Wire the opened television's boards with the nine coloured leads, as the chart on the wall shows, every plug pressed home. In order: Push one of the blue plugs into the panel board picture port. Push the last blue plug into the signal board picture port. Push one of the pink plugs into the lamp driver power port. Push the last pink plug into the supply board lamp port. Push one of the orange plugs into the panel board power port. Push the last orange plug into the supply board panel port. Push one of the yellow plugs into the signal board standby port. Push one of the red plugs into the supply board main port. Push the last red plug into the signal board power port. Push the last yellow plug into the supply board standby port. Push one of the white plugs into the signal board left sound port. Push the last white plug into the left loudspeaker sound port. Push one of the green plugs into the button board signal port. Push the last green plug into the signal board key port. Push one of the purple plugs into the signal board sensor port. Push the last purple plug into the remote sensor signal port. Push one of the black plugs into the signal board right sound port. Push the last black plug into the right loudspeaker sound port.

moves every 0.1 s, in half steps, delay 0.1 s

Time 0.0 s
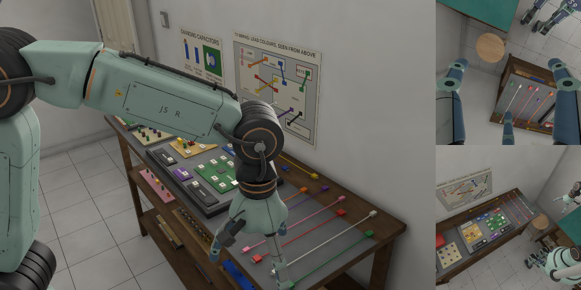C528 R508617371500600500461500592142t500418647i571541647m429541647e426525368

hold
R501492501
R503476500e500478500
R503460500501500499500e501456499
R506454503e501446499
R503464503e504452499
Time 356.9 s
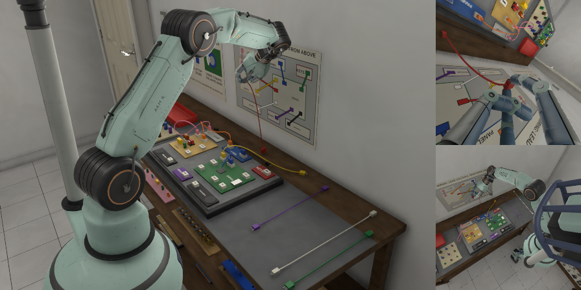C528 R514605571465570562461429558025t500529602i515504647m484505650e478539470

R451520562494486485500
R446528562485482469500
R442532557477482455500
R444534548473484446500
R447538536473486443500
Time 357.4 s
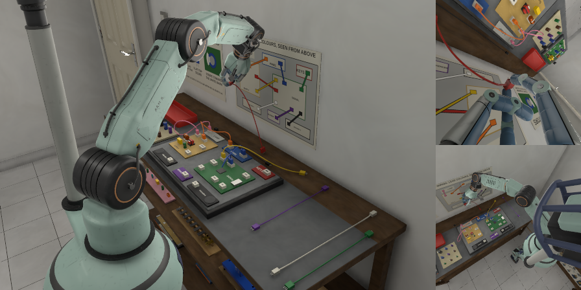C528 R501613587477586546435451558025t500529602i515503647m484505650e472545483

R452540522475486442500
R456542507477486440500
R457544499475484439500
R459544491478480439500
R461546487479476441500
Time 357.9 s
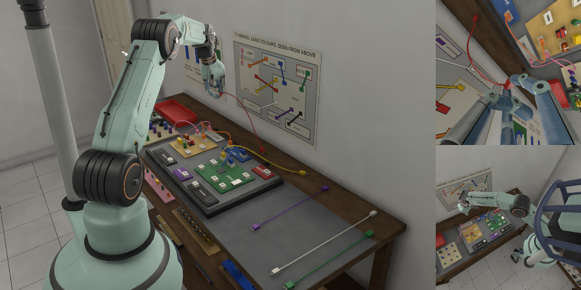C528 R489625590523594525415507551025t500529602i515503647m484505650e455546492

R463546480483470443500
R465546476485466445500
R467548472485462449500
R468550466485456452500
R471552460485452459500
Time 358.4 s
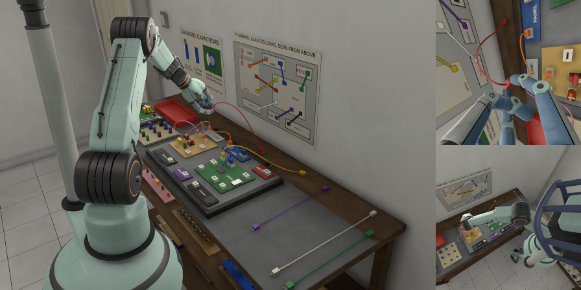C528 R481637584559576526419556519025t500529602i515503647m484505650e441544494

R473552456487450465500
R476554456487452472500
R481556457487456482500
R487552465489466491500
R491546474489478495500
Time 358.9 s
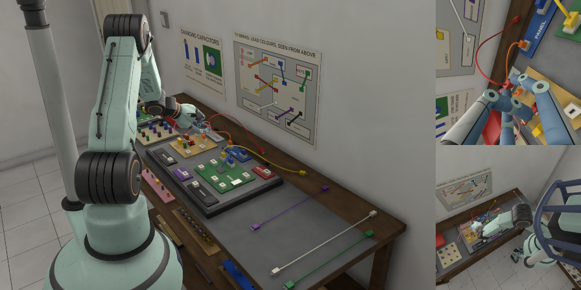C528 R474652573562564546437575479025t500529602i515503647m484505650e437542492

R495540484492488499500
R499532491494496499500
R500518497
R500506500
hold
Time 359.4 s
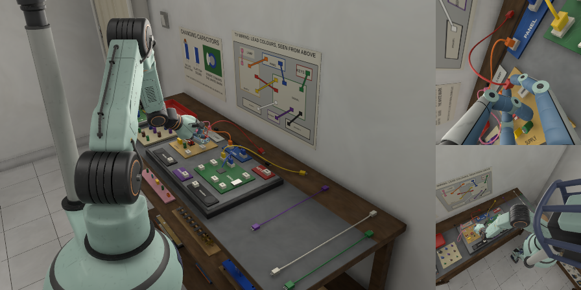C528 R473660570559566547440575470025t500529602i515503647m485505650e438545495

hold
hold
hold
hold
hold
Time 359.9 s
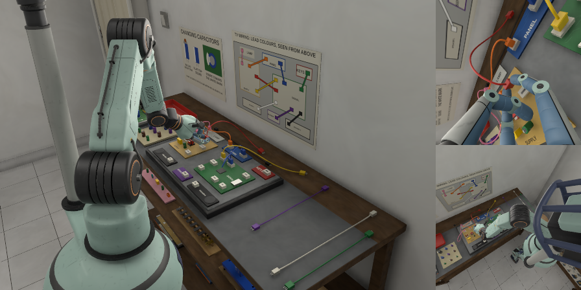C528 R473660570559566547440575470025t500529602i515503647m485505650e438545495

hold
R489502495
R477504492
R473506490502502499500
R476506490
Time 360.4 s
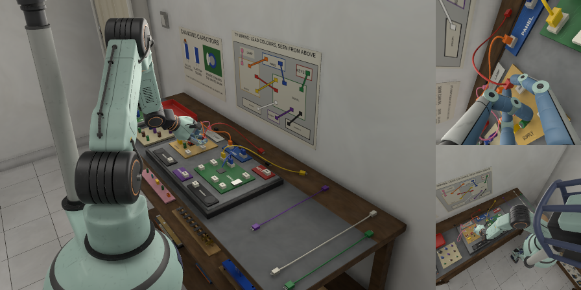C528 R470660569559566547440575471025t500529602i515503647m485505650e436545495

R485506493502502499500
R496502498
hold
hold
hold
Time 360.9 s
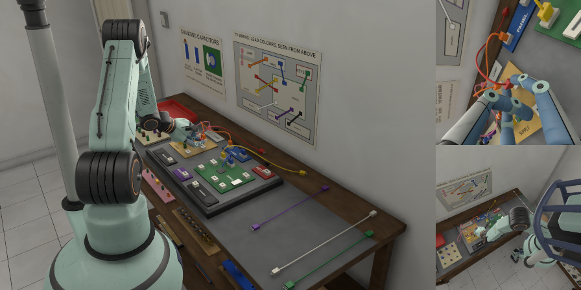C528 R467661568560565547441575472025t500529602i515503647m485505650e434545495

hold
hold
R500502500
R500504500
R500508503
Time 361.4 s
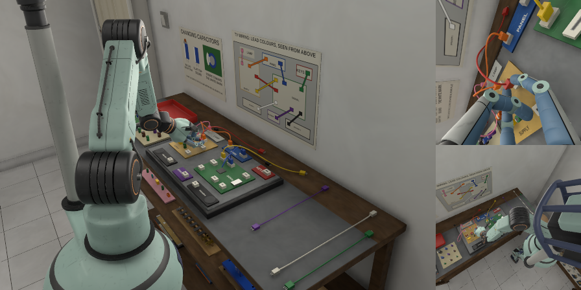C528 R467662568560565547441575472025t500529602i515503647m485505650e434545495

R500510507
R500510507
R499506506
R499504506
R501506504
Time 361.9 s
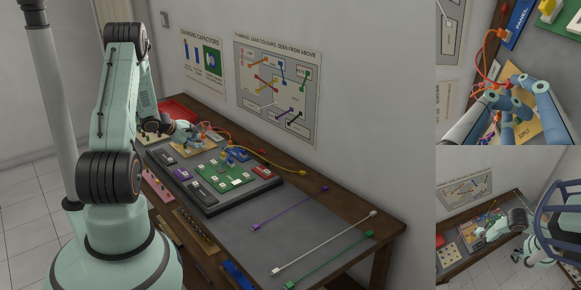C528 R467664569560565547441575472025t500529602i515503647m485505650e434547497

R500508500
R500510497
hold
R502506499
R502506499
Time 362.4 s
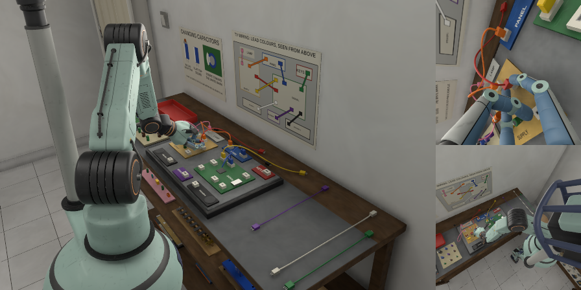C528 R467665569560565547441576472024t500529602i515502647m484504650e434548498

R502506499500500500500
hold
hold
R503506500
R503510500
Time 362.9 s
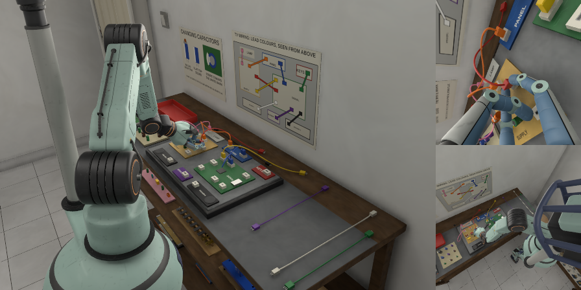C528 R467665569560564547441576472024t500529602i515501646m484503649e434549498

R503512500
R504514502
R504514502
R504512502
hold
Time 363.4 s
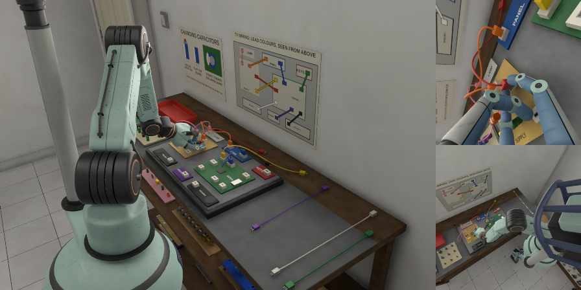C528 R467667569560564547441576472024t500529602i513498645m483503649e434550499

hold
hold
Ri506504499m496502500
Rt500499498m493504500
Rt500499497i506504499
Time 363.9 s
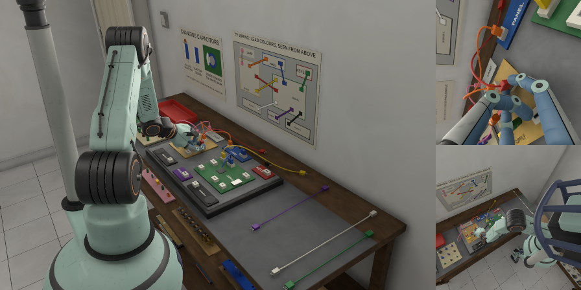C528 R468668569560564547441576472025t500529602i515500645m482504649e434551499

Ri507504499m493505500
Rt500500499i508505500m498502500
Ri510507502m502499500
Rt500500501i503504502m505499499
Rt500500502i498503502m506500499
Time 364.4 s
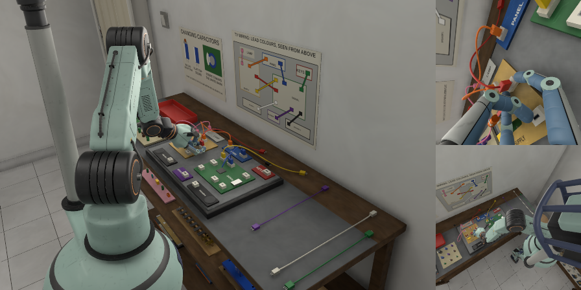C528 R468668569560565547441576472036t500528600i526506644m477508649e434551499

Ri495502501m503502498
Rt500500502m503504498
Rm502506498
Rm503506498
R499500498i498500501m502507499
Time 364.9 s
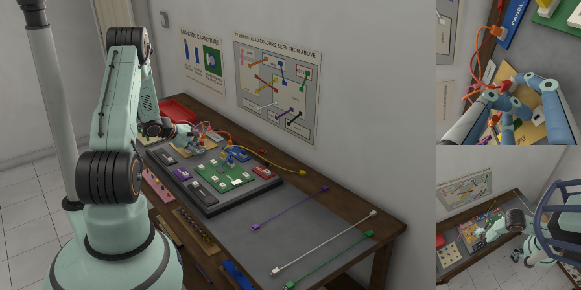C528 R468668569560565547441576472034t500528602i522509646m480509647e434551499

R499492498m503506499
R499480498499500498500i499500500m503505500
R501474502492500499500m504501501
R505472506486500501500m500496501
R506474508483502500500i500501500m499496500
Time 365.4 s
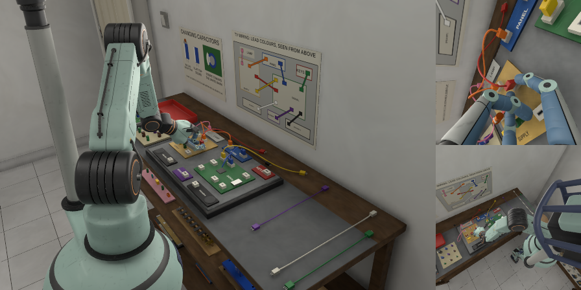C528 R468664569560566544441575469033t500528602i521509646m483515647e434548498

R505474506484502502500m497496499
R501484504490500503500i499501500m497495498
R500496500496500501500i499501500m498498499
R500500500m500501500
hold
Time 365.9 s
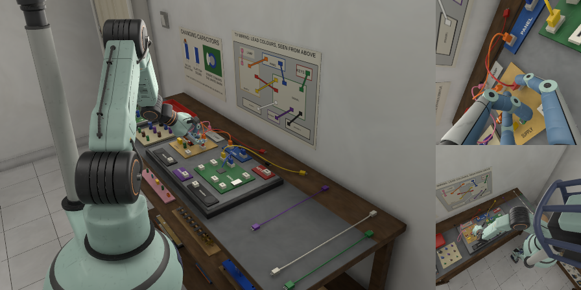C528 R469660570560571537440571463033t500528602i520510646m479509646e435545495

Ri494498501m506499501
hold
Ri494497500m507497500
Ri492495498m508496498
Ri492495497m508495497
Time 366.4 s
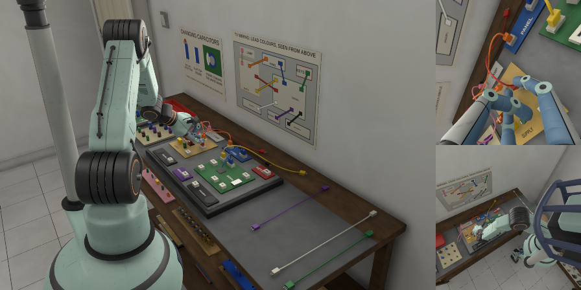C528 R469660570560571537440571463025t500528602i514508647m486508647e434545495

Ri492495497m508495497
Ri492495497m508495497
hold
hold
Rt500500497
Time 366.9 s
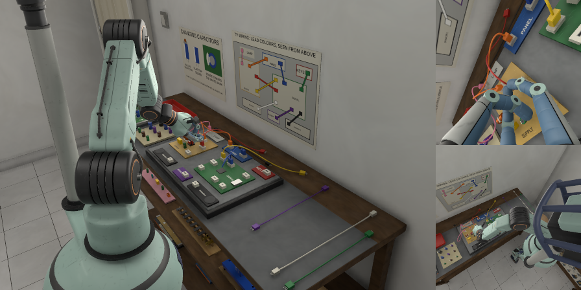C528 R469660570560571537440571463012t500528602i506502644m493502645e434545495

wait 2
R501508502t500499498
R502518503t500500499
R501524502t500500501
R499526498
R498526497
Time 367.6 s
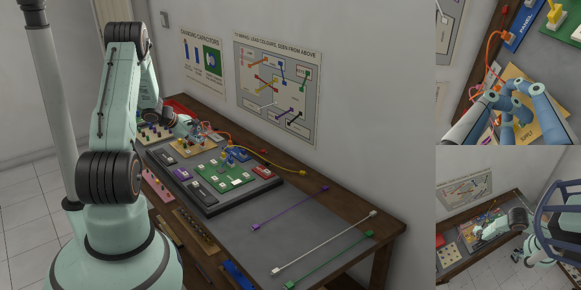C528 R469662571560571537440571463010t500528599i506499644m494499643e435547497

R499528498t500500502i494507500
R499528498t500500501i495508501m503507501
R499528498t500500498m502509503
Ri497508502m500510505
R501518502m498511506
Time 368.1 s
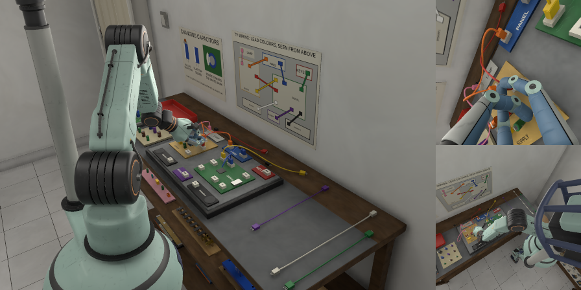C528 R468665570561570538441572463019t500528601i505489640m494489640e434550499

R504496502m496512506
R507476503m493514507
R507478503t500500501m497512505
Rm506508500
Rt500500502m509503497
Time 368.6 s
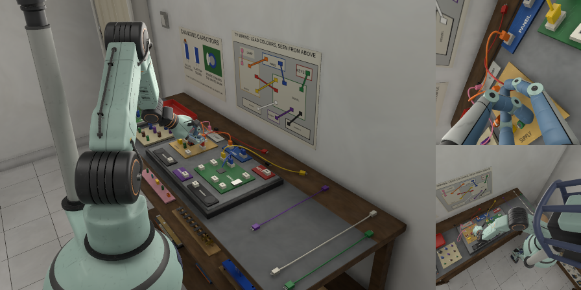C528 R469662570560571537440571463013t500528599i504498643m489500646e435547497

Rt500500502m514501494
R500500500i500509503m503504498
Rt500500498i503507500m495504500
Ri503506500m494502500
Rt500499498i505504500m493500500
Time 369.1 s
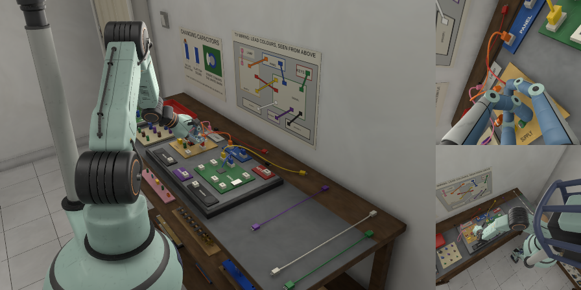C528 R469662571560571537440571463012t500528601i505502644m493504644e435547497

Ri506503500m492499499
Ri507503501m493499499
Rt500500501i507504502m493503501
Rt500501501i509505503m493506502
Rt500501502i510508505
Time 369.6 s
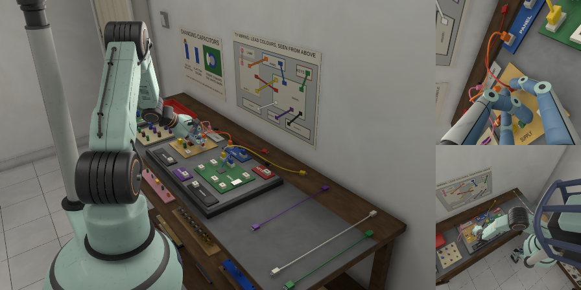C528 R469662570560571537440571463021t500527599i511505643m483504643e435547497

Ri510509505m497504502
Ri509512504m499502501
Rt500500498i508514503
Rt500499498i507515503
Rt500499498i503508501
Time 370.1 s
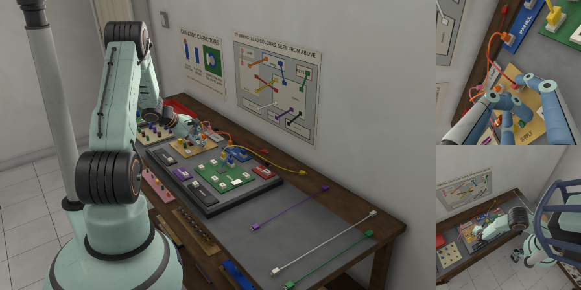C528 R469662570560571537440571463036t500528600i522514647m478510646e435547497

Ri498498499m501500500
Ri505497498m493507501
Rt500500501i505497499
Rt500501501i505499499m493506501
Rt500501502m496503500
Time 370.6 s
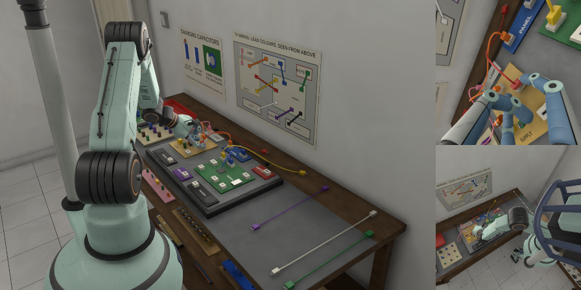C528 R469662570560571537440571463043t500527599i527518647m475514647e435547497

Rt500501502m498501500
Rt500501502i501499500
Rt500500502
hold
Rt500500501
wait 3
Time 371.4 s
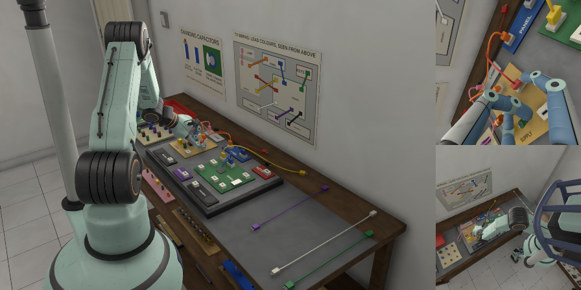C528 R469662570560571537440571463048t500528603i529517647m471517647e435547497

R500492500
R500484500
R503484490
R505490484
R505496489
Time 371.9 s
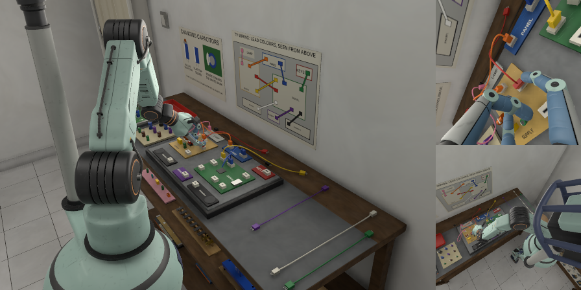C528 R469659570560571537440571463048t500529603i530517647m471517647e435545495

hold
R500500500
hold
Ri492496500m509495500
Ri494497502m506496502
Ri494497502m506496502
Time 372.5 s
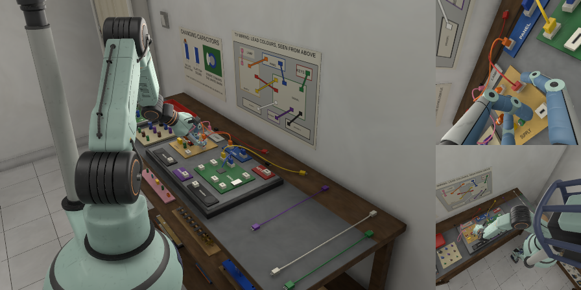C528 R470659568560571537440571463044t500529603i527515647m474515647e435544494

Ri494496502m506496502
Ri493496501m508496501
Ri491495499m509495499
Ri490494498m510494498
Ri489494497m511494497
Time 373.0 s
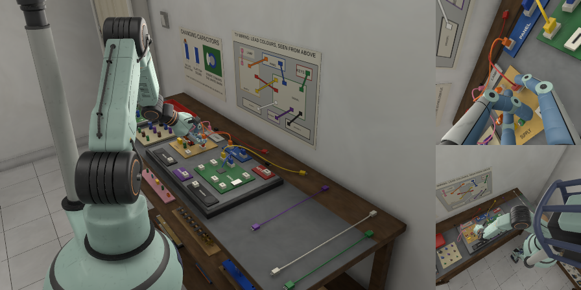C528 R470659568560571537440571463029t500529603i517510649m484509649e435544494

Ri490494497m509495497
hold
hold
R500508500
R501516502t500500499
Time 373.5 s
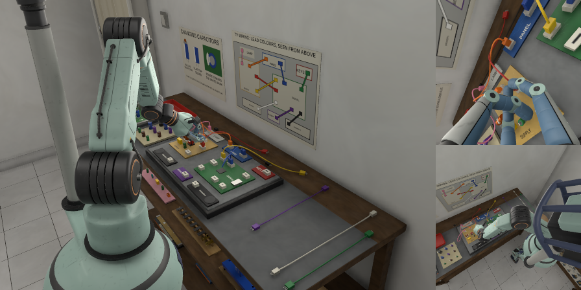C528 R470659568560571537440571463014t500528603i507503646m493504646e435544494

R501514504t500500498
R498510504
R498510504
R496510505t500500501m502501500
R495510506m502503500
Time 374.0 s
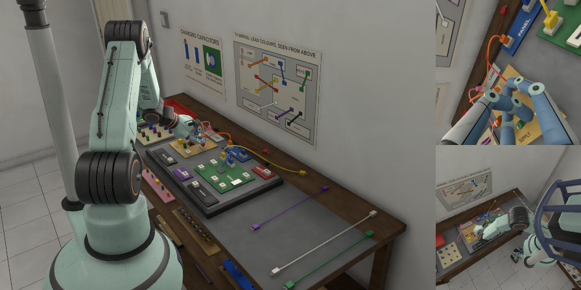C528 R470662569560571537440571463012t500529601i508500645m494501645e435546496

R495510506m502505501
R496510505t500500501m500508502
R500512503t500499498m499512503
Rt500499497m498514503
R500508500m497516504
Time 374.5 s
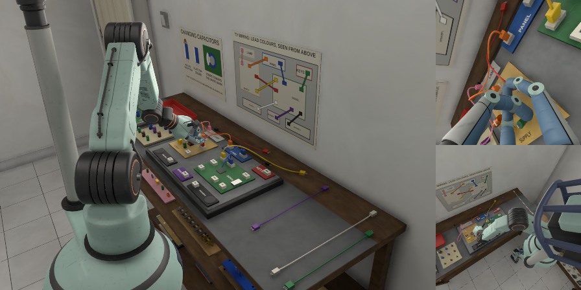C528 R469663571560570538440571463011t500528601i507500645m495501645e435548497

Rm497516504
hold
Rt500500501
R500514497
R499520496t500501502m498515504
R499524496t500501502
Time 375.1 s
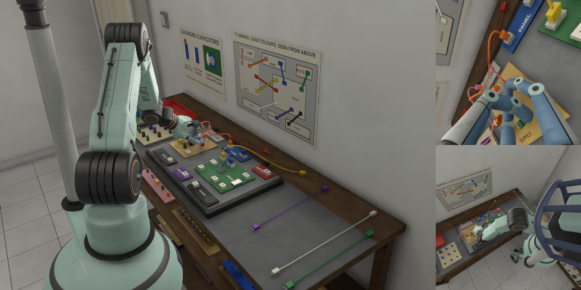C528 R469663570560570538440571463010t500528600i506500645m495501645e435548497

R499526496m498516505
R500524497t500499498m496516505
R503522498i498512502m494518506
Ri499513503m492519507
Ri502515505
Ri504516505m492519506
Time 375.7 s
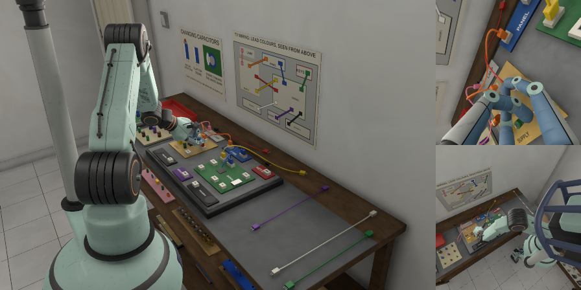C528 R468664570560570538440572464011t500527599i506496644m495497644e434548498

Rt500500501i506517506m492519507
R504518499i508518507
R503500500
R503482500
R503486500t500501502i498503500m502503500
Rt500500499i494497496m505496497
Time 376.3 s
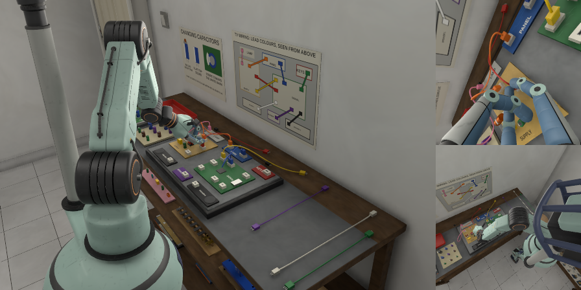C528 R469661570560570538440571463019t500527600i510508649m491509648e435547496

R500502500t500500498i492491494m510489493
Rt500500498m504494497
Ri507503500m493504500
Ri505506500m494505500
Rt500500501i505506500m494505500
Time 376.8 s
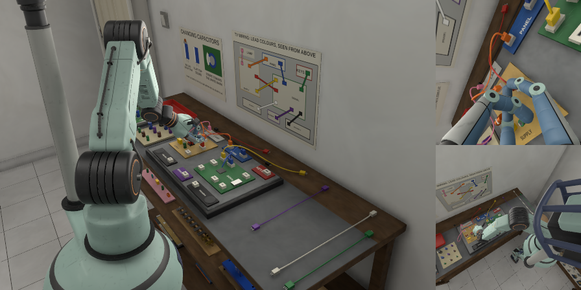C528 R469661570560571537440571463014t500528599i508503645m492503645e435546496

Rt500500502i508506501m492505501
Ri509505501m491506501
Rt500500502m493505501
Ri504502501m496503501
Rt500500499i502501501
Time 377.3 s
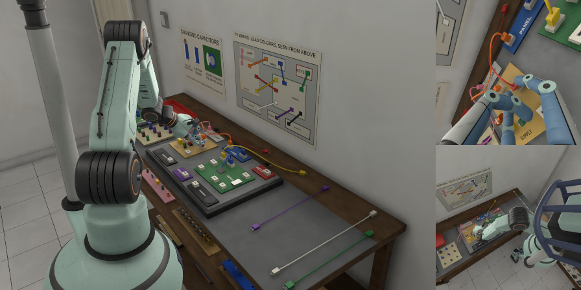C528 R469661570560571537440571463031t500528602i519511646m481511646e435546496

Rt500500497
hold
Rt500500499
hold
Rt500500501
R499498498t500500502
R487480492500498500500
R478460486504498502500t500500502
R480438482514506505500
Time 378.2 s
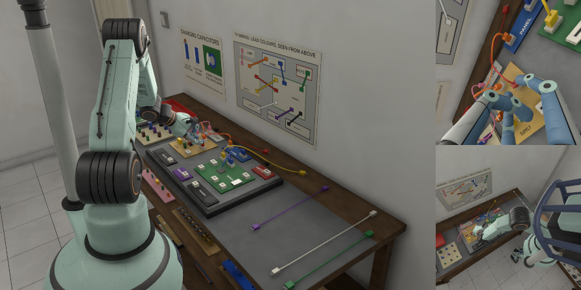C528 R467658569560571538440571463033t500528601i520511647m480511647e434545495

R492428481524520512500
R516436488534540520500t500500501
R541456495539556523500
R553474498542562524500
R553486501542562524500
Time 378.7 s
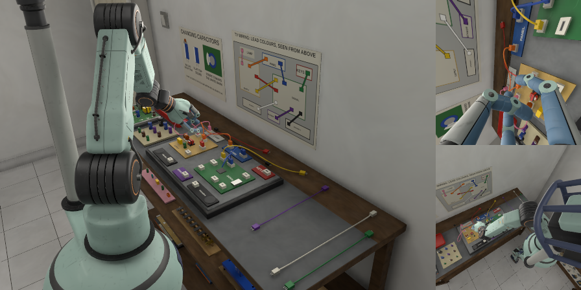C528 R471643566562569538424565506033t500528603i520511647m480511647e435534485

R553492501542562524500
R550494501544562523500
R550498501542560521500
R550500501544560520500
R550498501546562519500
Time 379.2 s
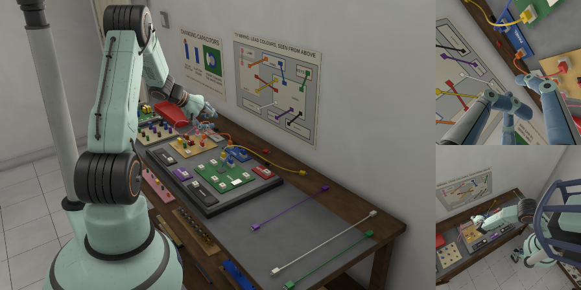C528 R486641566566569528437532571033t500528603i520511647m480511647e440536486

R548496502545562517500
R547498503546562519500
R547500500546562516500
R547500500547562513500
R547502500547562513500
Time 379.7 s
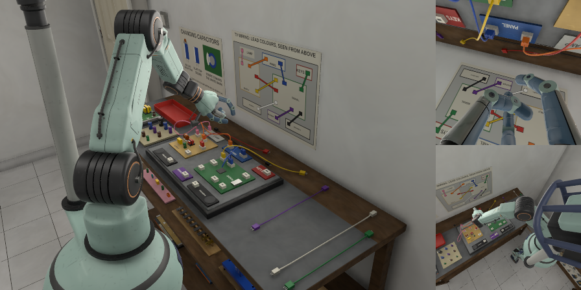C528 R499640566569570518489485598033t500528603i520511647m480512647e446539489

R547504500547560513500
R549504499547560513500
R550504498548562512500
R552502500546562509500
R553506501547562508500
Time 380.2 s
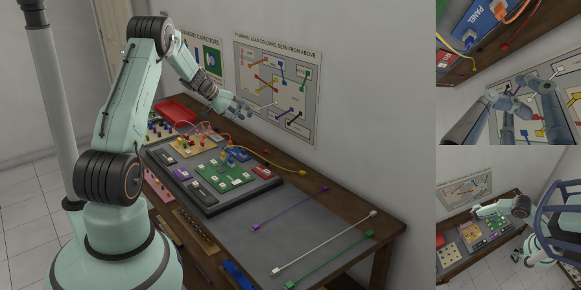C528 R513641565568572509546447572033t500528603i520511647m480511647e452544491

R553512501547562508500
R553520498545562507500
R553534498545562507500
R543558498534550505500
R527574500521534505500
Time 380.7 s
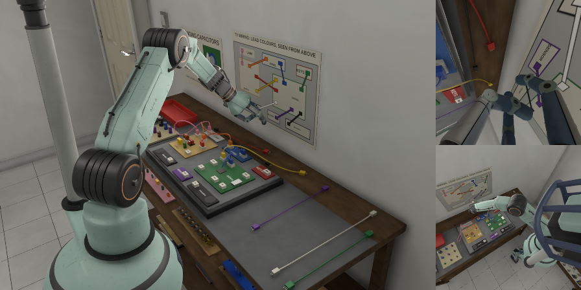C528 R526646565566575502574434513033t500528603i520511647m480511647e460553495

R513568501507518503500
R503552500
R498528501498500501500
hold
R500500500
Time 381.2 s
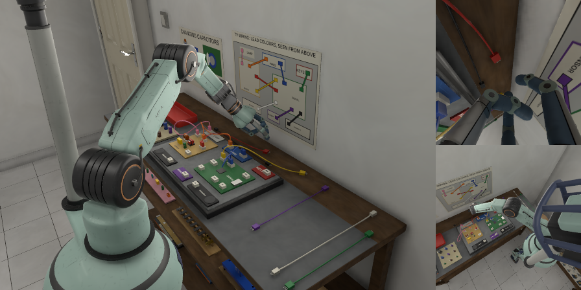C528 R530661565564577496577436495033t500528603i520511647m480511647e464565500

hold
hold
R500500497 B500501500
R501500492 B501503500
R503500488 B502506500
R505500486 B503508500
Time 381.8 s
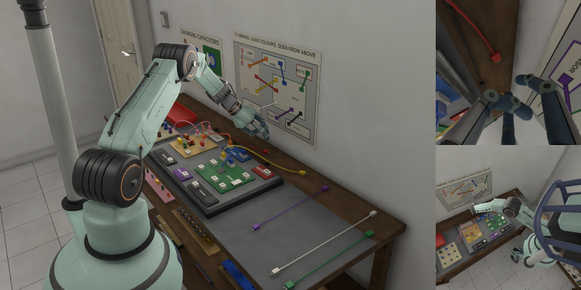C528 R530662565564577496577436496033t500528603i520511647m480511647e464564500

R505500484 B503510500
R506500478 B503511500
R507500473 B503512500
R507500475 B504513500
R508500474 B504514500
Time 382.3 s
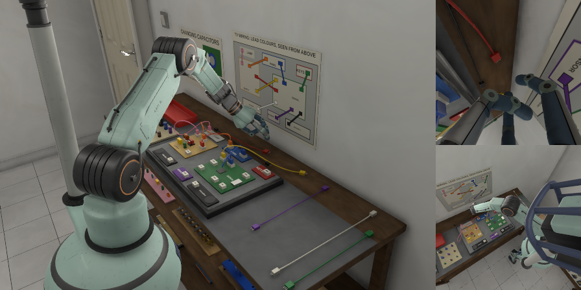C528 R530661565564577497577436496033t500528603i520511647m480511647e464560503

R509502471 B504515500
R506500471 B505515500
R506500471 B505514500
R508500474 B504513500
R508500477 B503512500
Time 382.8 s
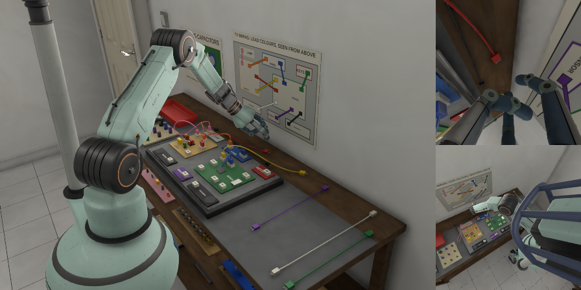C528 R530662565564577497577436496033t500528603i520511647m480511647e463556508

R505500476 B503511500
R504500482 B503509500
R505500486 B502507500
R505500489 B501505500
hold
